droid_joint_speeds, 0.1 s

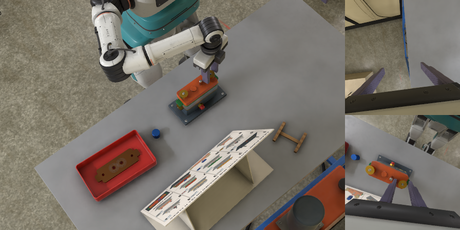R joints 109 31 -88 97 -72 100 -126, 439 -118 1043, 0 0 -100, -24 97 0, 41. L joints -35 134 26 72 129 -86 4, 493 453 1059, 0 0 -100, 0 -100 0, 128. Torso joints 330. Base. Camera 1082 -727 2562, -36 24 -90, 65 76 -6

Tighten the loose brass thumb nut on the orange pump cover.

[-0.03, -0.01, 0.04, -0.02, -0.02, 0.03, -1.29, 0.68, -0.01, 0.00, 0.00, -0.01, 0.00, 0.00, -0.01, 0.00, 0.000, 0.000, 0.000, 0.00]
